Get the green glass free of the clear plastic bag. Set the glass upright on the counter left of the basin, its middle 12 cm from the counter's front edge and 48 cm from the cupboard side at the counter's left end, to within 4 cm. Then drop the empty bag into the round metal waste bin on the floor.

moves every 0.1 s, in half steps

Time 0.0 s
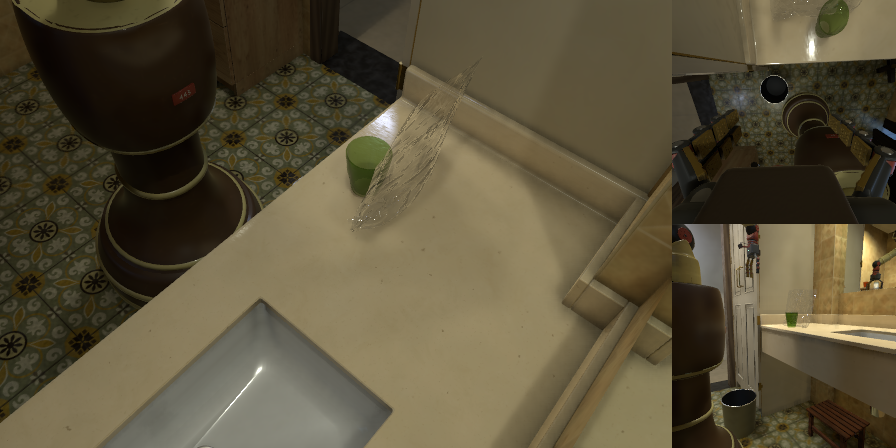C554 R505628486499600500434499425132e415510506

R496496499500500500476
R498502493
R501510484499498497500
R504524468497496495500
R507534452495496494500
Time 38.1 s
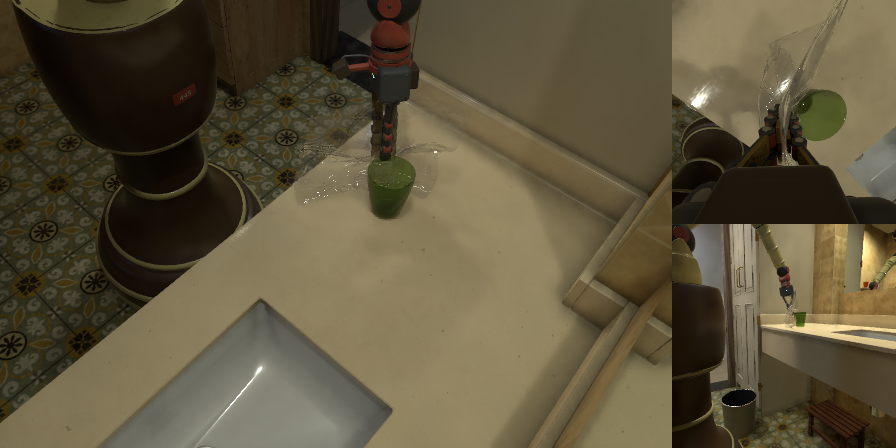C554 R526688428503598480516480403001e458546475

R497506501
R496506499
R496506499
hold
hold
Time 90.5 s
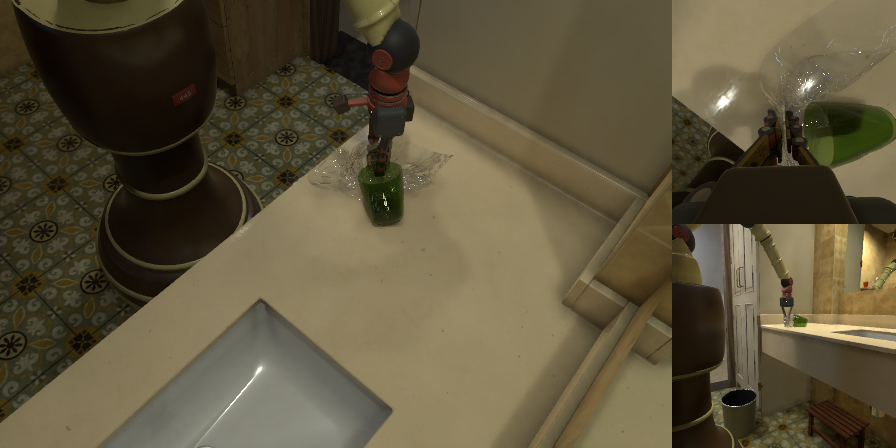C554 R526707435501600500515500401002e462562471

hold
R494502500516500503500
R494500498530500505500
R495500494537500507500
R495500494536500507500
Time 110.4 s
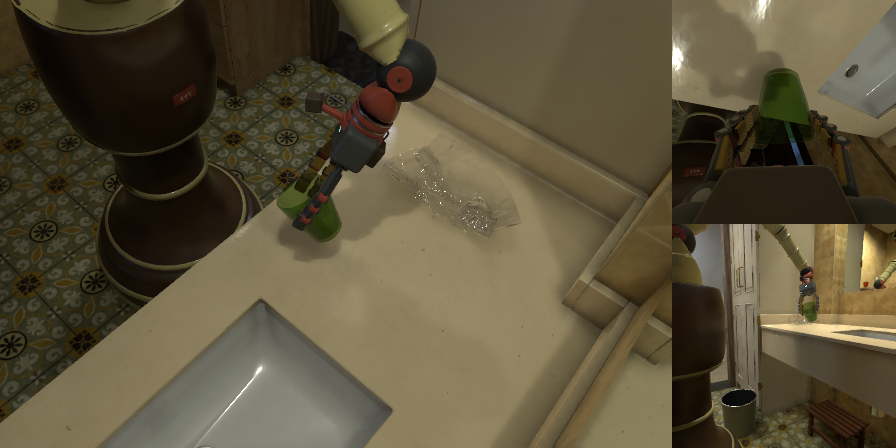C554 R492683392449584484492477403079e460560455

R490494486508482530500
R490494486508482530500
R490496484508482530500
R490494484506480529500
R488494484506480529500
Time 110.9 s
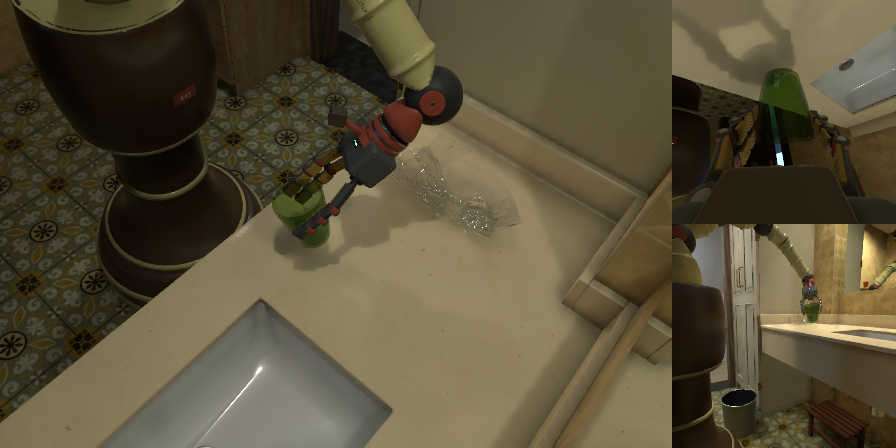C554 R490682388431569479514485402079e468571453

R488494484508480530500
R488496484508482530500
R490500484506484527500
R491518489506486523500
R492538493503488516500
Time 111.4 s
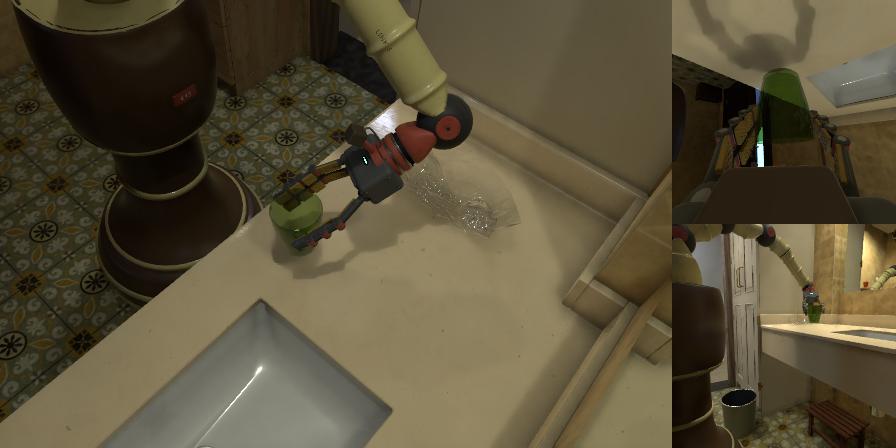C554 R488685384420553473530496405079e474583451

R493540496
R496530499499498502500
R498514499
hold
hold
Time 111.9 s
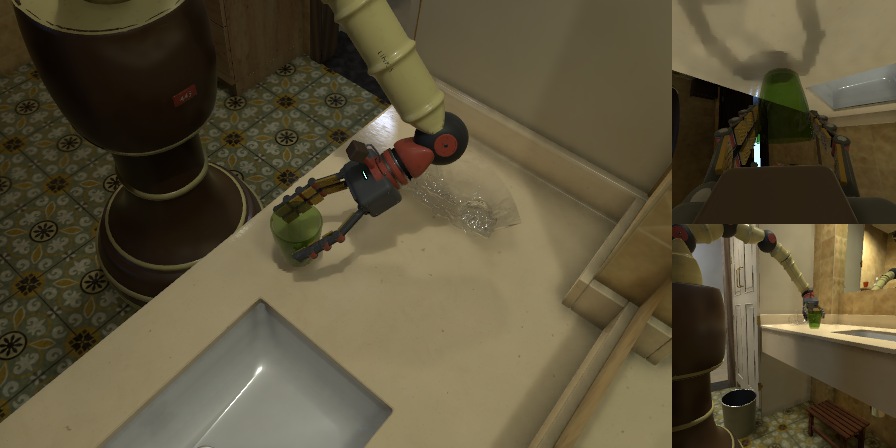C554 R488691383419551471532497405080e476590451

R496496501
hold
hold
R498498499
R497502501
R496506501
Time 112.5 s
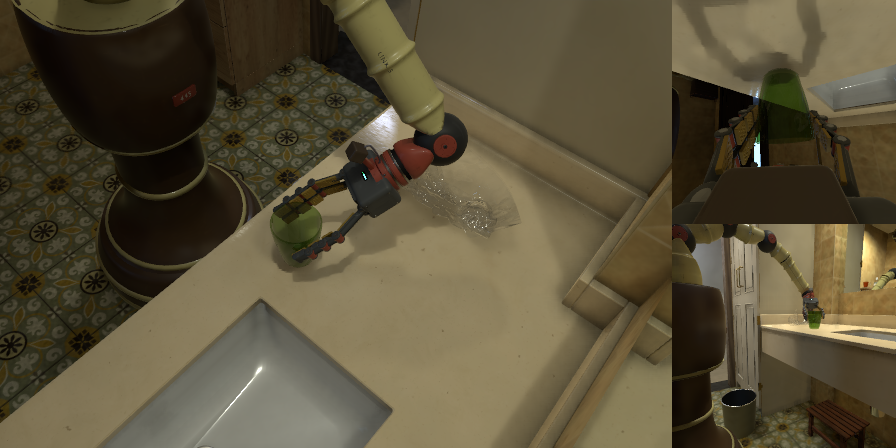C554 R488692383419551471532497405080e476590451

R496508501
R498508499
R498508499
R497508501
R496496501
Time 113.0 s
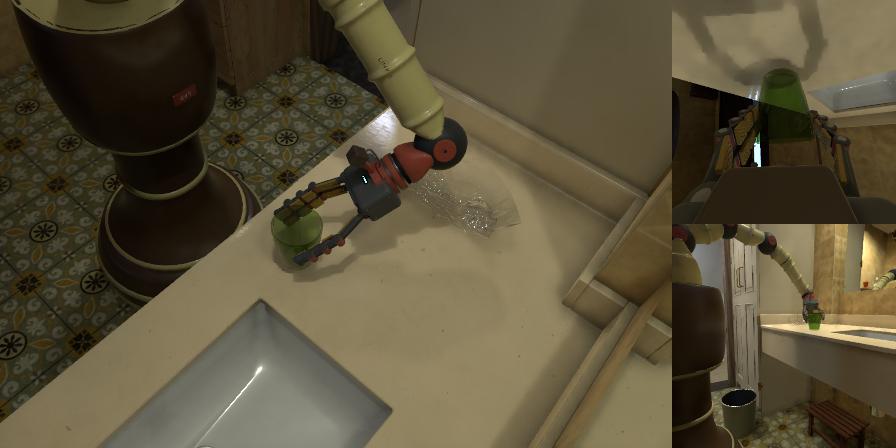C554 R488693383419551471532497405080e477593450

hold
hold
hold
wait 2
R498496499500500500524
hold
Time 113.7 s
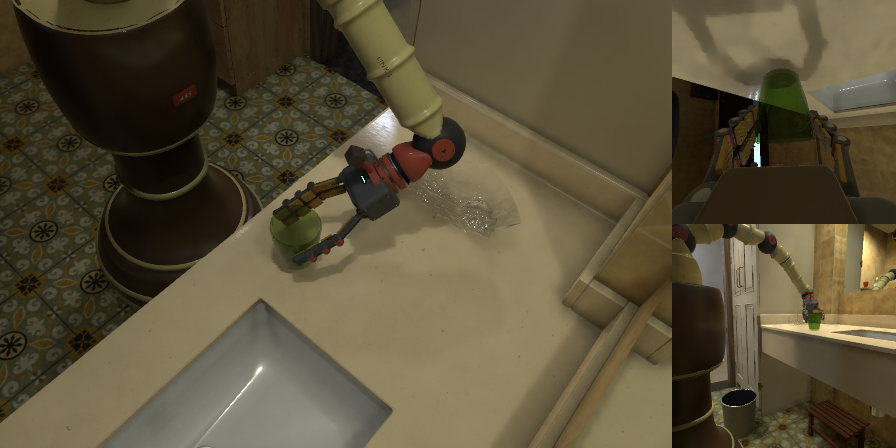C554 R488693383419551471532497405079e476592450

hold
R497496501
hold
hold
hold
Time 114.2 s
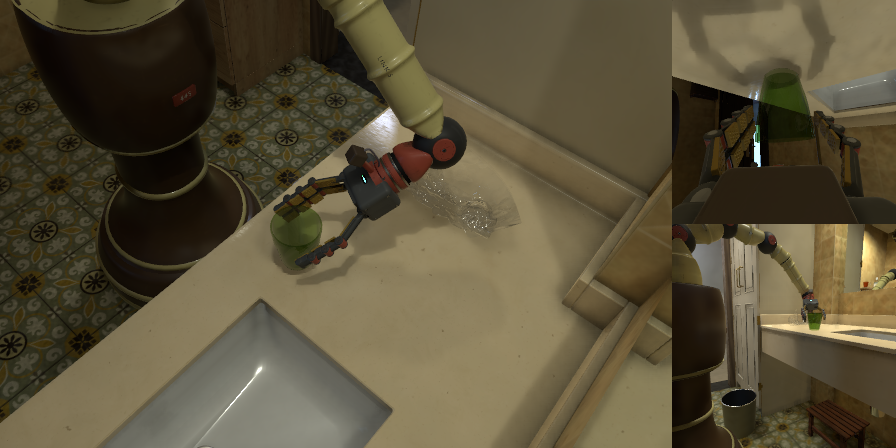C554 R488693383419551471532497405099e476592450

hold
hold
hold
R505486504500500500506
R515472507
R530454511
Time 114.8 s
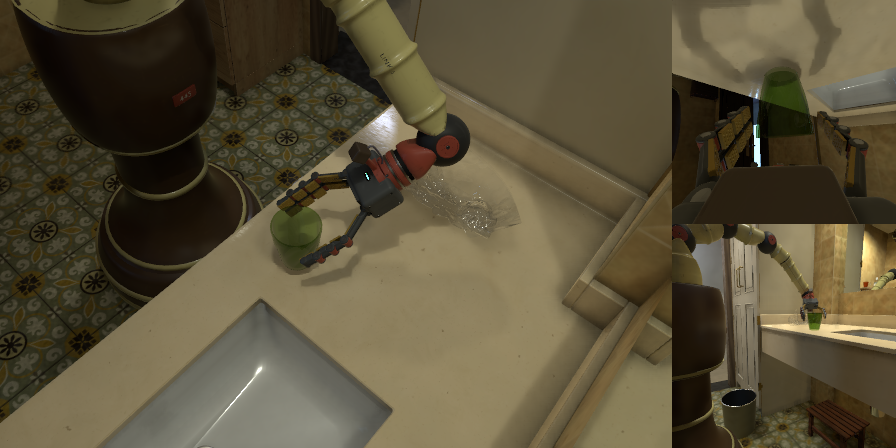C554 R490691384419551471532497405104e477591451

R540442514
R555430519501500498500
R562428523500504494475
R567440527498510485500
R568458530497516476500
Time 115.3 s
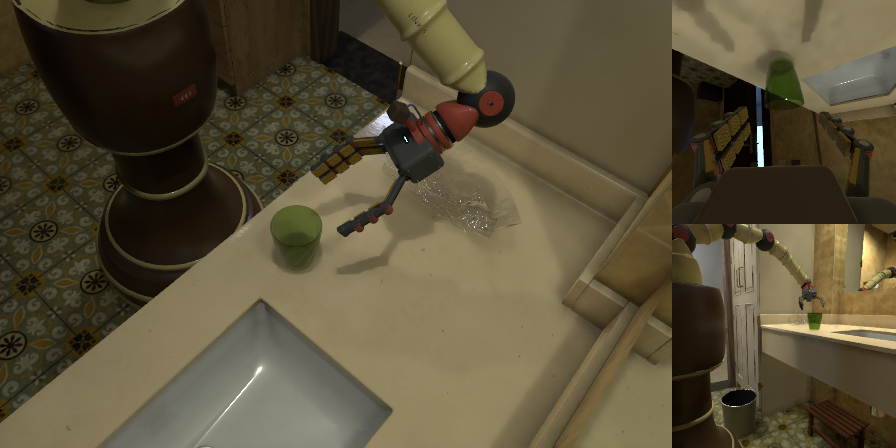C554 R505675389421555473529495404109e480586456

R564476528498518472500
R559488527499520470500
R555494525499520470500
R556492524497520470500
R555492525497520470500
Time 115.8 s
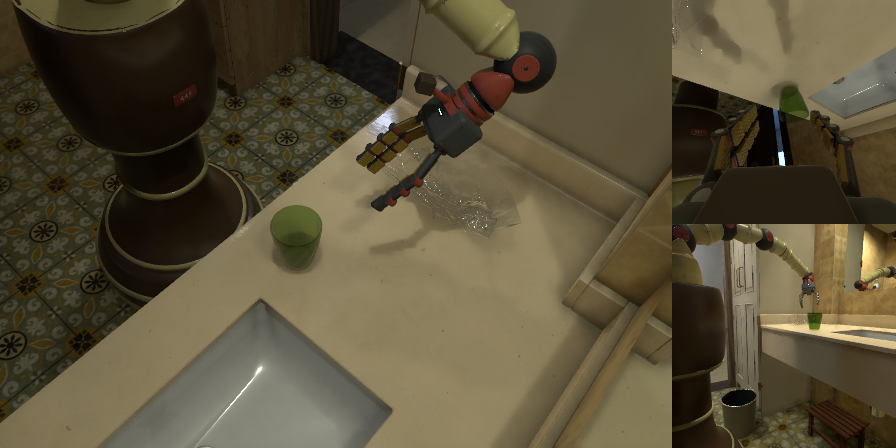C554 R521672396432572483512488401085e482584457

R555490525497520468500
R555490525497520468500
R556490524497520468500
R555492525497520468500
R556490524497520468500
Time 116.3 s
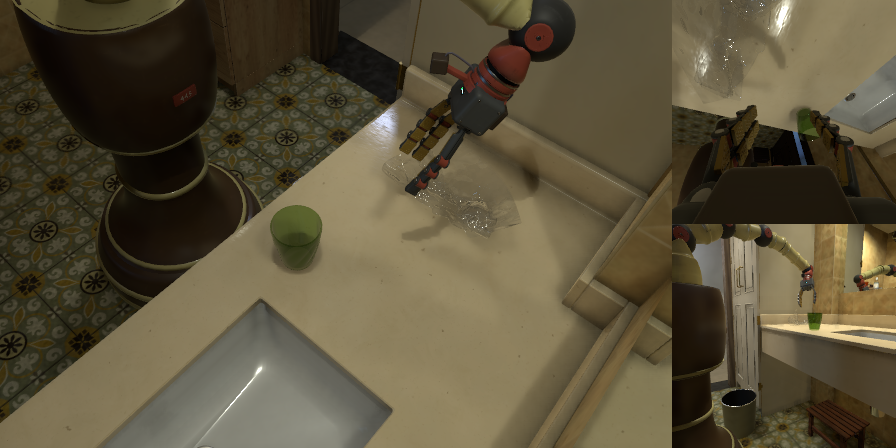C554 R538670403454589492488485402085e481579459

R555490525499520468500
R556492524499520468500
R556496524497522468500
R556500524497522468500
R552520522499520470500
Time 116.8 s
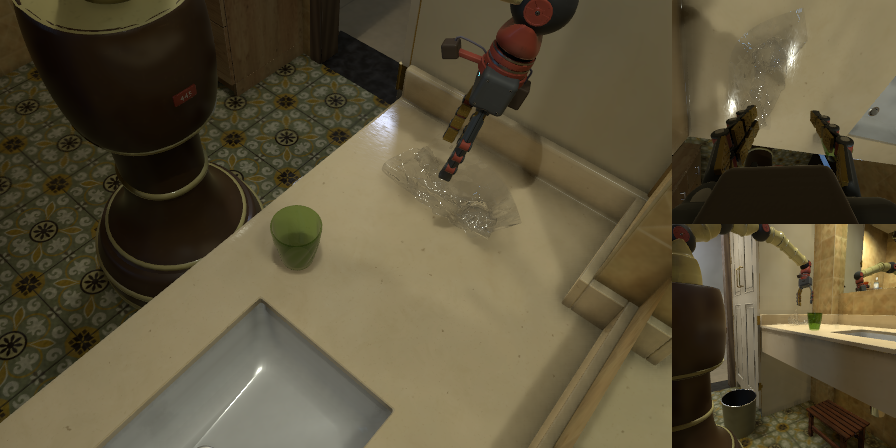C554 R554669410479598496466489407085e479572462

R547544519500518473500
R531568514501514477500
R518580510503510482500
R507580504502506486500
R504572501502506488500
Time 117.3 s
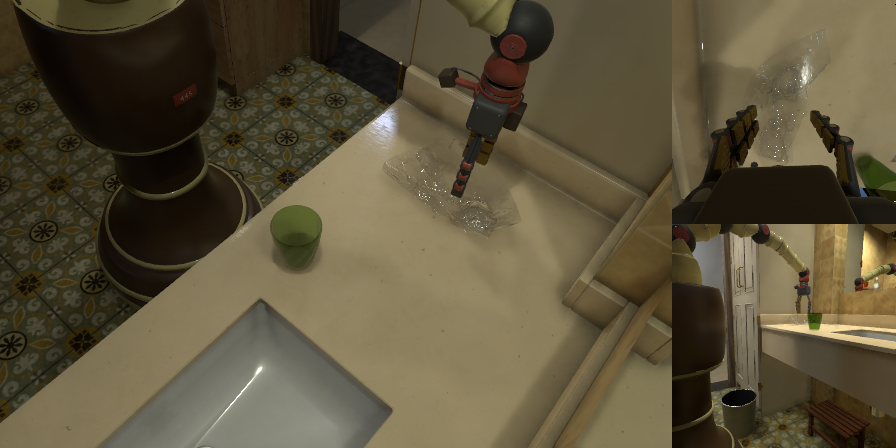C554 R562684413495600499454496411085e479577461

R501554503
R497536501502502494500
R497516501501502496500
hold
hold
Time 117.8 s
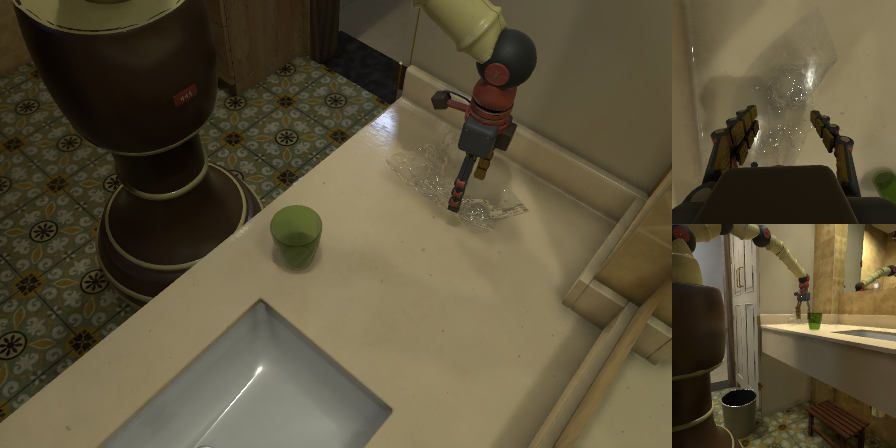C554 R563695414500600500452500413085e479581460

hold
R496510499
R496524499
R496538499
R498542499
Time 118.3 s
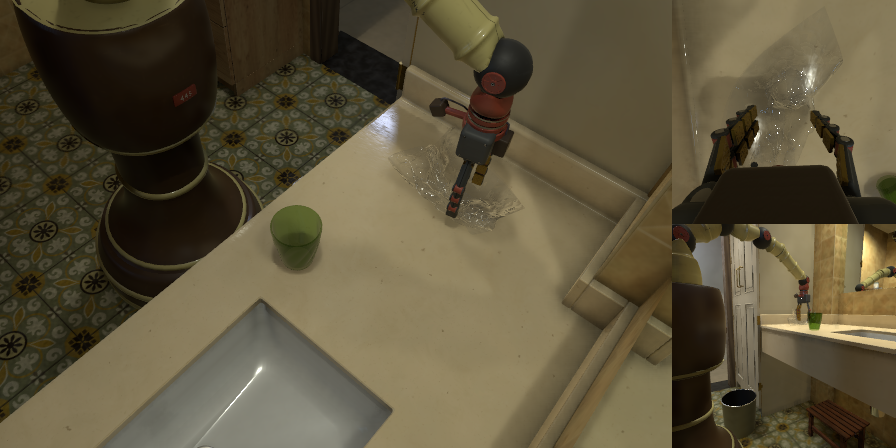C554 R563700413500600500452500413085e480584460

R496538501
R496528501
R496522501
R496518501
hold
